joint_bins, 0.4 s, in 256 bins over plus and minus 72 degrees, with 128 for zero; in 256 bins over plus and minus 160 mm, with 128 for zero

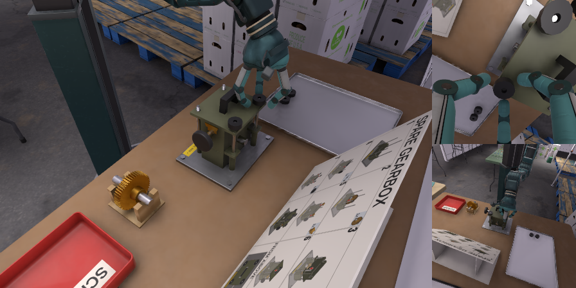R joints 57 12 94 8 -67 169, 332 -358 161, 0 0 -100, -70 72 0, 46, tips 0 -31 152, 27 16 152, -27 15 152. Torso joints 805. Base. Camera 120 -893 571, 14 69 -70, 98 -19 1

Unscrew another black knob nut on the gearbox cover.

128 128 128 128 128 128 63 128 134 128 123 125 128 133 125 128 128 128 128 128
